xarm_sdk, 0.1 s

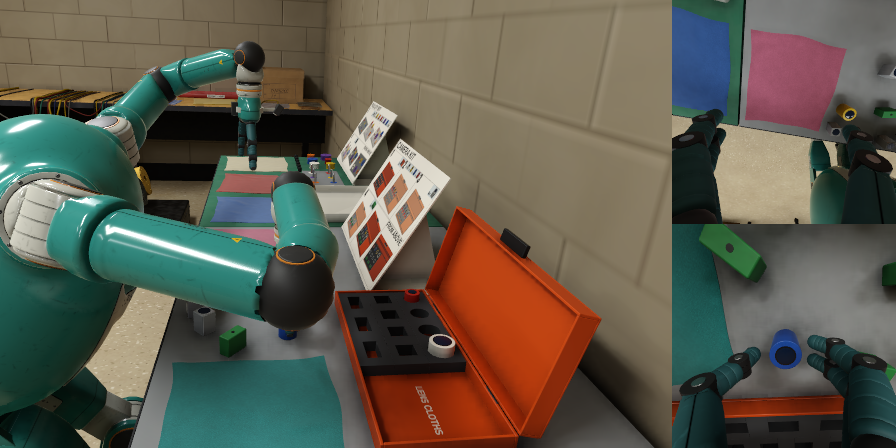R 416 -129 40, -1 0 -100, 14 99 0, 51, tips 0 -35 145, 12 34 147, -12 34 147. L 401 328 231, -1 0 -100, 0 -100 0, 126, tips 0 75 145, 12 -74 147, -12 -74 147. Base. Camera 250 -939 518, 27 90 -34, 96 -27 5
right.set_servo_cartesian([415.9, -128.9, 40.1, -180.0, -0.6, 172.2])
right.set_gripper_position(346)
right.move_thumb(0.0, -34.7, 145.3)
right.move_index(11.5, 33.6, 146.5)
right.move_middle(-11.5, 33.8, 146.6)
left.set_servo_cartesian([400.6, 328.5, 231.1, -179.9, 0.5, 0.1])
left.set_gripper_position(850)
left.move_thumb(0.0, 75.1, 145.4)
left.move_index(11.5, -74.0, 146.6)
left.move_middle(-11.5, -74.0, 146.6)
base.move(0.0, 0.0, 0.0)

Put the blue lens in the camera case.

right.set_servo_cartesian([416.0, -129.1, 40.4, -179.9, -0.6, 172.1])
right.set_gripper_position(286)
right.move_thumb(0.0, -29.7, 145.3)
right.move_index(11.5, 28.6, 146.5)
right.move_middle(-11.5, 28.8, 146.6)
left.set_servo_cartesian([400.9, 328.4, 231.1, -179.9, 0.5, 0.1])
base.move(-0.1, 0.2, 0.0)
